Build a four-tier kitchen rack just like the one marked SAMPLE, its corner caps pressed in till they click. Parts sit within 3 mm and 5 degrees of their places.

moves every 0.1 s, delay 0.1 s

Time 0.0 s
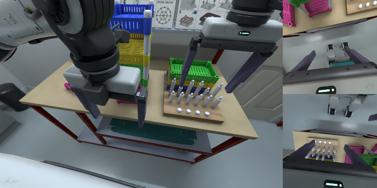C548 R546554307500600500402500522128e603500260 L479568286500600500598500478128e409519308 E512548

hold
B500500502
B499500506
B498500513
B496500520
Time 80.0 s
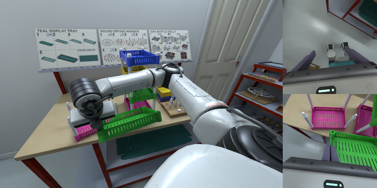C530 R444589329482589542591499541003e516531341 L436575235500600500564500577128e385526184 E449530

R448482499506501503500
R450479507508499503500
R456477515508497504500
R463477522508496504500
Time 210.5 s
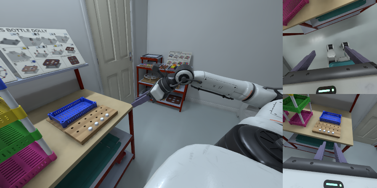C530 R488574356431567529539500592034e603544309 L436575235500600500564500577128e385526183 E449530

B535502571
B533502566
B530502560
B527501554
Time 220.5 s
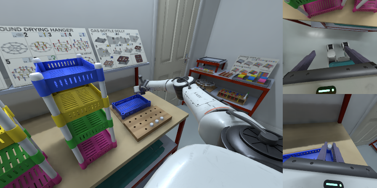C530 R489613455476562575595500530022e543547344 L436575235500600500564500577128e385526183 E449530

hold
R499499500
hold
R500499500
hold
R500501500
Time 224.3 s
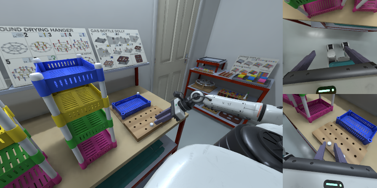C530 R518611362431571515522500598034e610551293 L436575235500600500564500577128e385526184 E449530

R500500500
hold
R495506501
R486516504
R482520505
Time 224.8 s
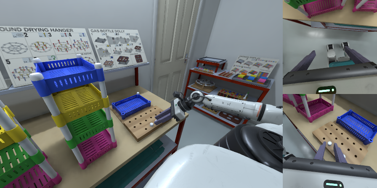C530 R517614363431571515522500598034e609551297 L436575235500600500564500577128e385526184 E449530

R484517504
R490511502
R496505501
hold
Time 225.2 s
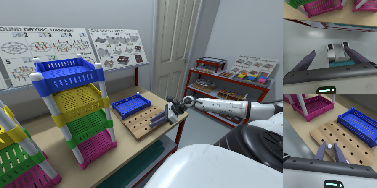C530 R511620364431571515522500598034e607550302 L436575235500600500564500577128e385526183 E449530

hold
R500499500500500500466
hold
hold
hold
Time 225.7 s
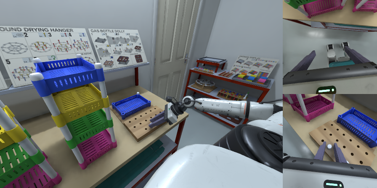C530 R511620364431571515522500598023e607550302 L436575235500600500564500577128e385526184 E449530

hold
hold
R500496499
R500487499e503502494
R498478500
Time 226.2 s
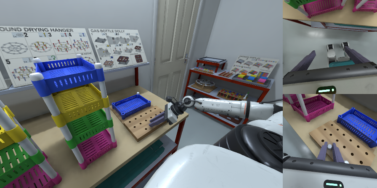C530 R511617364431571515522500598022e607551301 L436575235500600500564500577128e385526183 E449530

R495471504500501500500
R488468510500503500500
R478468517500505500500
R470471523500507500500e485494527
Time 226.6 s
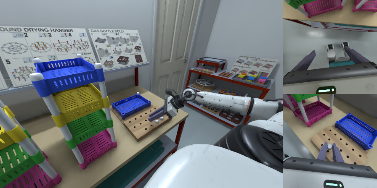C530 R505604368432571518526500597022e606548305 L436576235500600500564500577128e385526184 E449530

R465476527500509500500
R462480529501510501500
R461484528501510501500
R460486529501510501500
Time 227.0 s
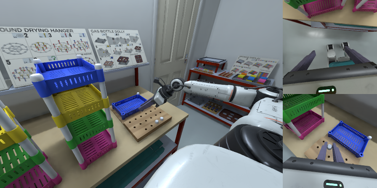C530 R491596379435571526537500593022e595544320 L436576235500600500564500577128e385527184 E449530

R460490529500510500500
R459493530500511500500
R460495531501511500500
R460497531501511500500
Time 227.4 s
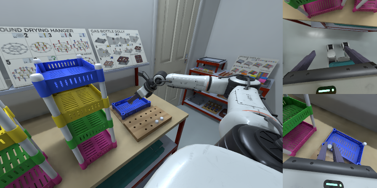C530 R473592392439571535551501586022e578540334 L436576235500600500564500577128e385527183 E449530

R460500532501511500500
R460504532501510500500
R460508533501510500500e446494516
R462512532501510500500
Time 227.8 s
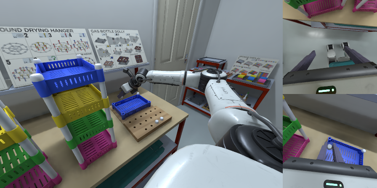C530 R455593405445571544563501577022e556537343 L436576235500600500564500577128e385527184 E449530

R465517528501510500500
R473526522500508500500
R483531515501505500500
R492531509
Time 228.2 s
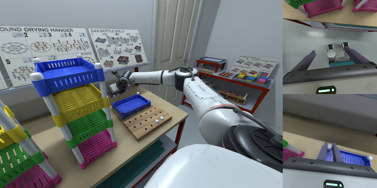C530 R441601416451571551573501569022e537540345 L436575235500600500564500577128e385526184 E449530

R498525504501501500500
R501515501
hold
R501501500
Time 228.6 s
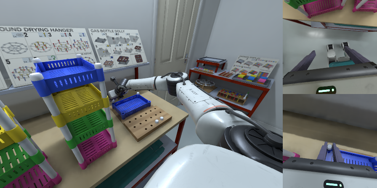C530 R440610418452571552574500568022e534543345 L436575235500600500564500577128e385526183 E449530

hold
hold
R500501500
R500502501
R500504501
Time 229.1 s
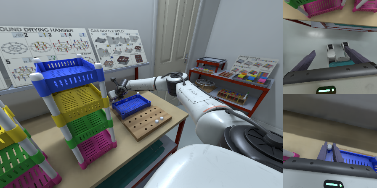C530 R440610418452571552574500568022e534543345 L436575235500600500564500577128e385526184 E449530

R500506500
R500508499
R500510499
R500511500
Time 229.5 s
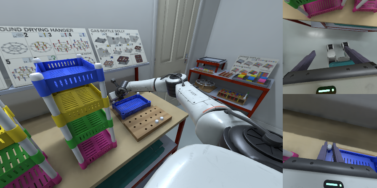C530 R440614418452571552574500568022e534545345 L436575235500600500564500577128e385526184 E449530

R500510500
R500513499
R500517499
hold
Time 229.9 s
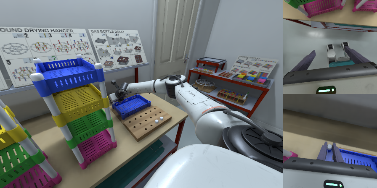C530 R439614419451569553574500568022e533546345 L436576236500600500564500577128e385527184 E449530

hold
R501512500
R501507500
R500503500
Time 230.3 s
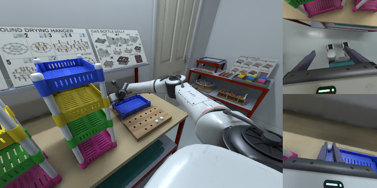C530 R440614418452570553574500568022e534546345 L436576235500600500564500577128e385527184 E449530

R500500500
R500497500
R500495500
R499495500
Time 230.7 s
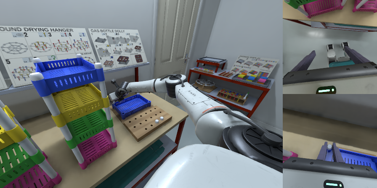C530 R440613418452571552574500568022e534545345 L436575235500600500564500577128e385526183 E449530

hold
hold
hold
R501501499
R501503499
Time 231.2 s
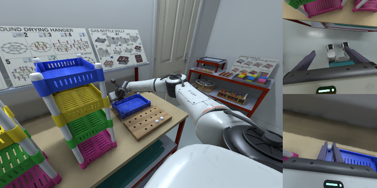C530 R440613418452571552574500568022e534545345 L436575235500600500564500577128e385526183 E449530

R501503500
R500502500500500500514
R500502500500500500512
R500501500
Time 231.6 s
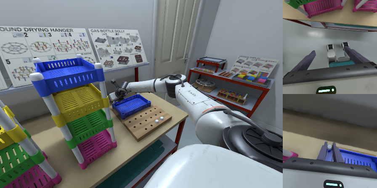C530 R440614418452571552574500568022e534545345 L436575235500600500564500577128e385526183 E449530

hold
R500498499e501496500
R504491495e507490501
R509483491e517489501
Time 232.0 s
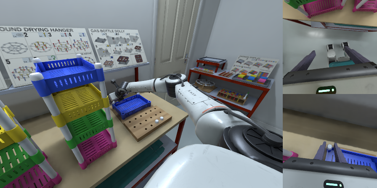C530 R440612417452571552574500568034e535543345 L436576235500600500564500577128e385526183 E449530

R515475486
R519471482500499500500
R527474479500497500500
R535482476499495500500
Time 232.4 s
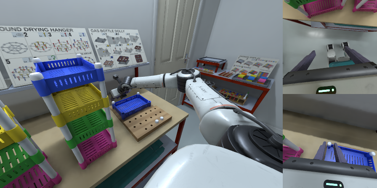C530 R449601409451570552572500569034e549539344 L436575235500600500564500577128e385526184 E449530

R541490475499493500500
R544495475499491500500
R545499475499490500500
R545502476500490500500
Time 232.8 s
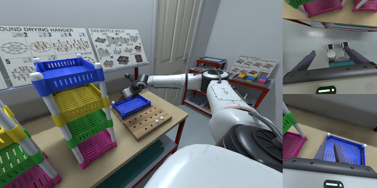C530 R468598398445570545564500577034e572540337 L436575235500600500564500577128e385526183 E449530

R545506477500490500500
R546509478499490499500
R546510478499489499500
R545511477499489500500e535508465
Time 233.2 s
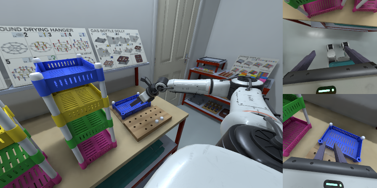C530 R488601388440571536551500586034e591542324 L436575235500600500564500577128e385526183 E449530

R546512478500489500500
R546513478500489500500
R546514478499489500500
R545513479499490500500e519513467
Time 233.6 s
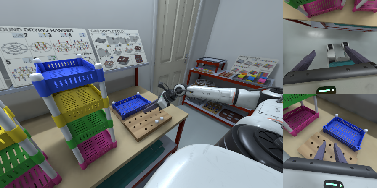C530 R510607377434571525535500594034e604546308 L436576235500600500564500577128e385527183 E449530

R544512481500490500500e516514468
R541511481500490500500e512512472
R532509485500492499500e508509479
R522507490500495499500e504507487
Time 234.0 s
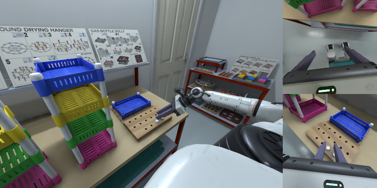C530 R526611370431571517523500597034e610551295 L436575235500600500564500577128e385526184 E449530

R511504495499497500500
R504501499
hold
hold
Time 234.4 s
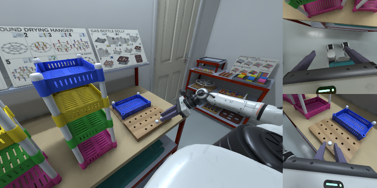C530 R528612369431570515522500598034e610553294 L436576235500600500564500577128e385526183 E449530

R491510503
R482519505
R481519505
R487513503
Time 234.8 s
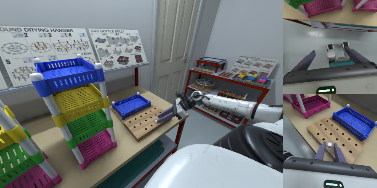C530 R521619371431571515521501598034e608553299 L436576235500600500564500577128e385526183 E449530

R493507501
hold
hold
R500500500500500499466
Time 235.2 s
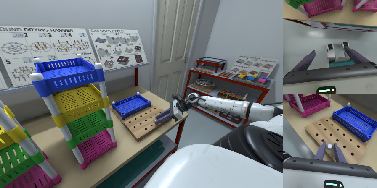C530 R520620371431571515522500598034e607553300 L436576235500600500564500577128e385526183 E449530

hold
R500500500
hold
R500498500
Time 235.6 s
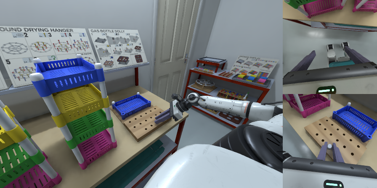C530 R520620371431571515522500598022e607552301 L436576235500600500564500577128e385526183 E449530

R500490501
R500480502500501500500
R499470506500502500500e502498497
R497465513500504501500
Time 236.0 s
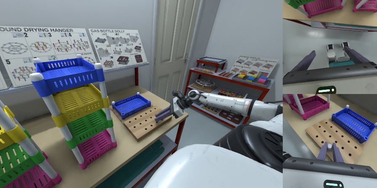C530 R520612372432571516523500597022e608551300 L436576235500600500564500577128e385526184 E449530

R495465527500509500500
R493468539500513500500
R491473549500516500500
R491480555501518500500
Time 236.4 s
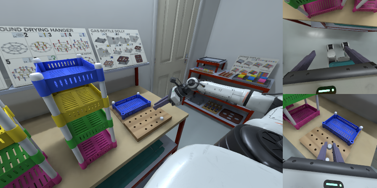C530 R517598388435571528540501592022e604546308 L436575235500600500564500577128e385526184 E449530

R490488556501519500500
R490494556501519500500
R491504554501518500500
R493514549501517500500
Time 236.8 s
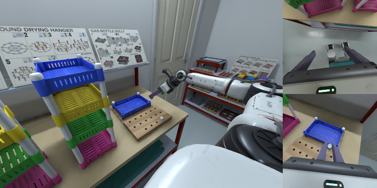C530 R513595412445571544563501578022e594542321 L436575235500600500564500577128e385526184 E449530

R497524537501514500500
R500530524501509500500
R501528512
R500522503501502499500
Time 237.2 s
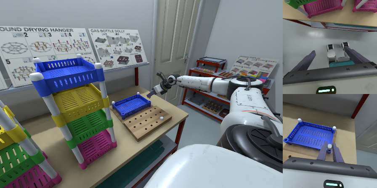C530 R512606424451571551573501568022e586542328 L436575235500600500564500577128e385526183 E449530

R500513500
hold
hold
hold
R502502500
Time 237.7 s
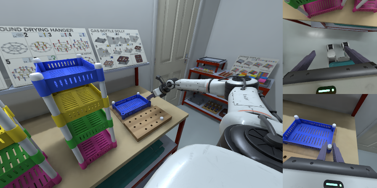C530 R512609424453571552574500567022e585542329 L436575235500600500564500577128e385526183 E449530

R503505500
R502506500
R501507500
R500508499
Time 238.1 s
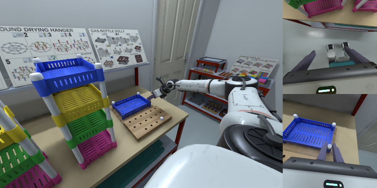C530 R512612424453571552574500567022e585542329 L436575235500600500564500577128e385526183 E449530

R499510500
R499510500
R500510500
R501514499
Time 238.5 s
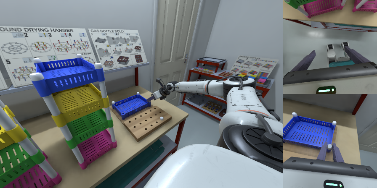C530 R512614424452569553574500567022e584542330 L436576236500600500564500577128e385527184 E449530

R501518500
hold
hold
R501513499
